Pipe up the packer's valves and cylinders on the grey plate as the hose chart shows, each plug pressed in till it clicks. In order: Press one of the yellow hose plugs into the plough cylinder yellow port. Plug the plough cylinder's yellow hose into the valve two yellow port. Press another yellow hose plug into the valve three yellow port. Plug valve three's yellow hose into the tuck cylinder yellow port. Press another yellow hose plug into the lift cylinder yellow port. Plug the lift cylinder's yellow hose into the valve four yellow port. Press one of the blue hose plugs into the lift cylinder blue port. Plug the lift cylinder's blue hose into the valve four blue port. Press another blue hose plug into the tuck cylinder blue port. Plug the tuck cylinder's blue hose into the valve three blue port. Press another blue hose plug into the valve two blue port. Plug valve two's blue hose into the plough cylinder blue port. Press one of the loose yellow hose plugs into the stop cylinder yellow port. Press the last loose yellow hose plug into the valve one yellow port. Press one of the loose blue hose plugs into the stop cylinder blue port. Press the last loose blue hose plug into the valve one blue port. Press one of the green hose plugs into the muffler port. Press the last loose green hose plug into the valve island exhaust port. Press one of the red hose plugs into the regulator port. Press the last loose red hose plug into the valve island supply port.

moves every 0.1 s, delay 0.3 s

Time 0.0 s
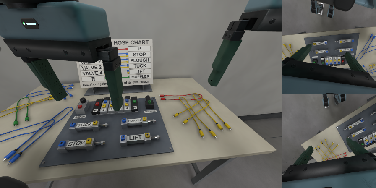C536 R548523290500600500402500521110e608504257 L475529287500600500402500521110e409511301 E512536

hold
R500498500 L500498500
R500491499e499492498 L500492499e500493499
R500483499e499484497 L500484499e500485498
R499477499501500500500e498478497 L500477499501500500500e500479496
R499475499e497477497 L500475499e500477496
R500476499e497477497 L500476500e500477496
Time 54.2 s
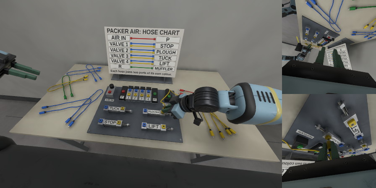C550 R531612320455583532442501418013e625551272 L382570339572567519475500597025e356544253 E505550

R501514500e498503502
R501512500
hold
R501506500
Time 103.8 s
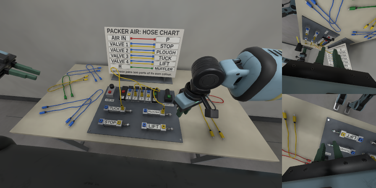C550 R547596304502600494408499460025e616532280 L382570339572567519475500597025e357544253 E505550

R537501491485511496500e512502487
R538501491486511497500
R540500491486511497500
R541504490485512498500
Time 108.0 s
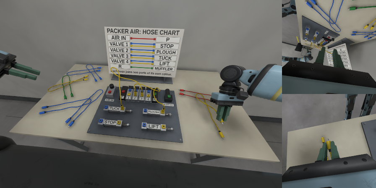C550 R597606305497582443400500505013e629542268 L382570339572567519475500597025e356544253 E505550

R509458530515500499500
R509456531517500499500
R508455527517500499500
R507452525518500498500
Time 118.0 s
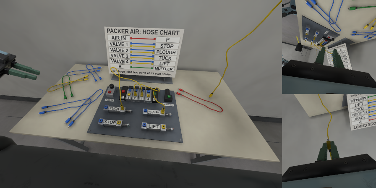C550 R610512349504564576400500505013e635520250 L382570339572567519475500597025e356544253 E505550

R500515500
R501513500
R501511499
R500509499
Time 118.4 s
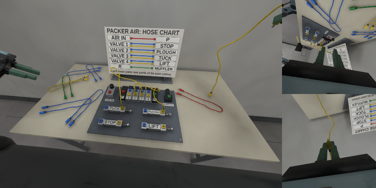C550 R611522349504564576400500505013e638526247 L382570339572567519475500597025e356544253 E505550

hold
R500502500
hold
hold
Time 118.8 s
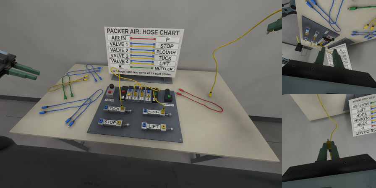C550 R611526349504565576400500505013e639527246 L382570339572567519475500597025e356544253 E505550

hold
R493504496500498500500
R484509492500495500500
R474516487500492500500
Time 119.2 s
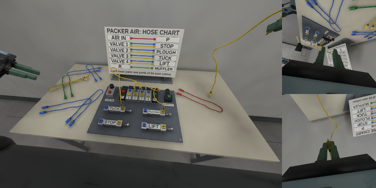C550 R611526349504565576400500505013e639527246 L382570339572567519475500597025e356544253 E505550

R467520484500488500500e505505487
R463523481500485500500
R461523480500482500500
R462524481499481501500
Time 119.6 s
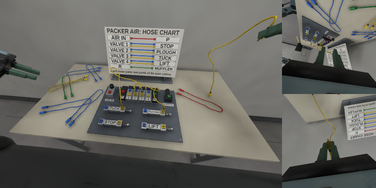C550 R602531344497565576400500496013e640529244 L382570339572567519475500597025e356544253 E505550

R464522482499481501500
R465522482500481500500
R467521482500481500500
R468521483500481501500
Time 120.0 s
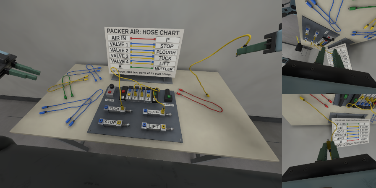C550 R586542336477565573405500470013e642533239 L382570339572567519475500597025e356544253 E505550

R469521484500482501500
R471522484499482500500
R472523485499481500500
R472525485500481500500
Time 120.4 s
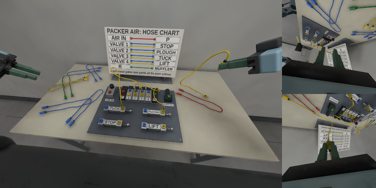C550 R571551328457565563417500444013e643536237 L382570339572567519475500597025e356544253 E505550

R473527485500481500500e500504505
R474528484500481500500
R474529483500481500500
R477532482499482500500
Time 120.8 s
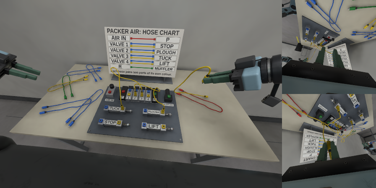C550 R559562321441565549436500423013e643539238 L382570339572567519475500597025e356544253 E505550

R480533479499482500500
R487536474500482500500
R493539470500482501500
R493542471500483501500
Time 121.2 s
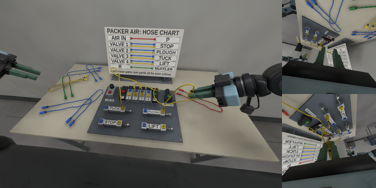C550 R548575314430565530460499408013e642542243 L382570339572567519475500597025e357544253 E505550

R489544475500485500500e497511507
R482539485500491499500
R476532495
R476525499
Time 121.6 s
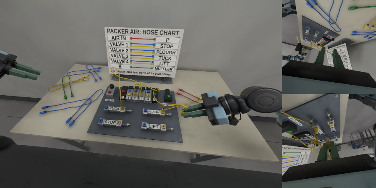C550 R544593301424565510486499401013e642548243 L382570339572567519475500597025e356544253 E505550

R479519501500500500500
R484514502
R488511502
R492507501
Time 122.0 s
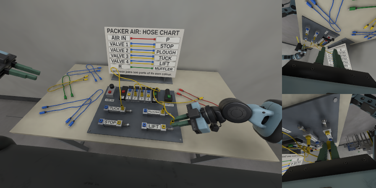C550 R534606298424565506491499400013e638553251 L382570339572567519475500597025e357544253 E505550

R495505500
R497502500
hold
hold
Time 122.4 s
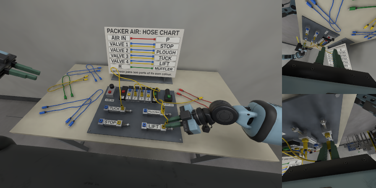C550 R529611299424565506491499400013e635556256 L382570339572567519475500597025e356544253 E505550

R500500500
hold
hold
R500501500
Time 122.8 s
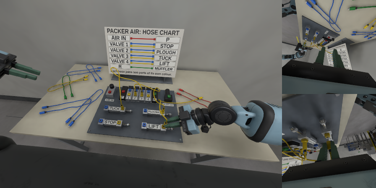C550 R529611299424565506491499400013e635557257 L382570339572567519475500597025e356544253 E505550

R499503499
R499505499
R500506500
R501508500
R501511499500500500500
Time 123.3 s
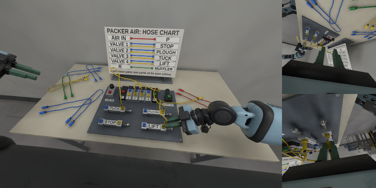C550 R529612299424565506491499400013e634557257 L382570339572567519475500597025e356544253 E505550

R501512499
R501513499
R501511499e498500504
R501509499
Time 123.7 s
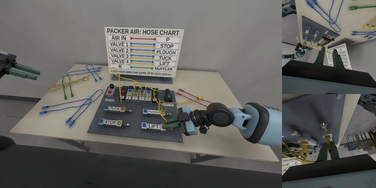C550 R528614299424564507491500400013e634558257 L382570339572567519475500597025e357544253 E505550

R501506499
R501502499
R501499499
R501498499
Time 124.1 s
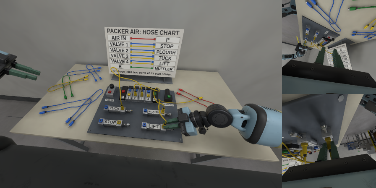C550 R528615299423563507491500400013e634558257 L382570339572567519475500597025e357544253 E505550

R501497499
hold
hold
R501502499
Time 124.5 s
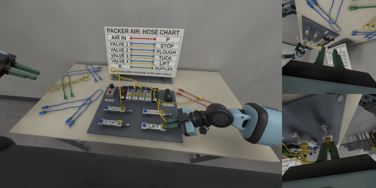C550 R528615299424565507491499400013e634558257 L382570338572567519475500597025e357544253 E505550

R501506500
R501507500
hold
R501504500
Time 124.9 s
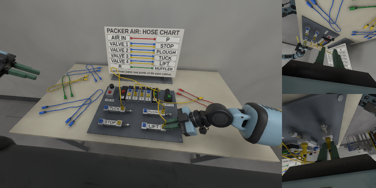C550 R528615299424564507491500400013e634558258 L382569339572567519475500597025e356544253 E505550

R501501500499500498516
R501500500
hold
hold
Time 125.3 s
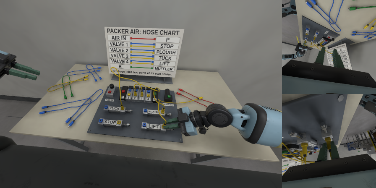C550 R528615299423564507491500400013e634558257 L382570339572567519475500597025e357544253 E505550

R501499499
R506494499
R514487499
R523480498
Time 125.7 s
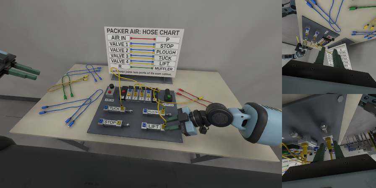C550 R529615299424565506491499400029e634558257 L382570339572567519475500597025e356544253 E505550

R530476498
R536474500500499498500
R539475503499498494500
R536484509499497488500e505484491
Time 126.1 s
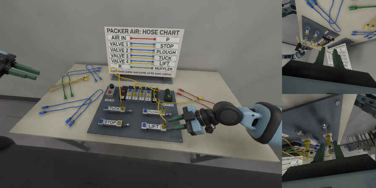C550 R535609298425565506491499400029e637555252 L382570339572567519475500597025e356544253 E505550

R531493515499497484497e498487508
R526501518499496482507e495491517
R522505519499496482500e493493521
R520507520499496482500
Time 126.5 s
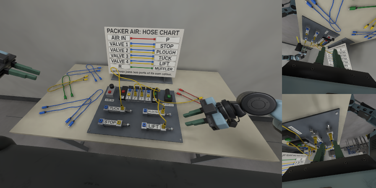C550 R551600300431572504493500400029e642549243 L382570339572567519475500597025e356544253 E505550

R519507519499496481500
R518507518500496481500
R517506517501496482500
R517506517501496482500
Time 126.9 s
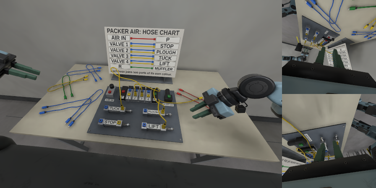C550 R561601308452588500499499400026e639545251 L382570339572567519475500597025e356544253 E505550

R517506516501496482500
R516505516502496482500
R516504516502496482500e486491520
R516504517502496482500e485490520
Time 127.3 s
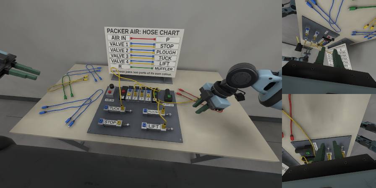C550 R569604316478597498505499400026e634543261 L382570339572567519475500597025e356544253 E505550

R516504517502496482500
R516503517502496482500
R516503517503496482500
R516503517503496482500
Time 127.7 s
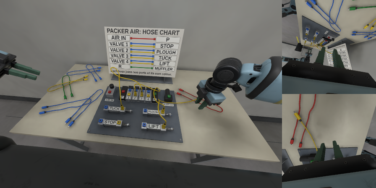C550 R576606323505600500511500401026e628540269 L382570339572567519475500597025e356544253 E505550

R517503518503496482500
R517503519504496482500
R517503519504496482500
R517503519504496483500
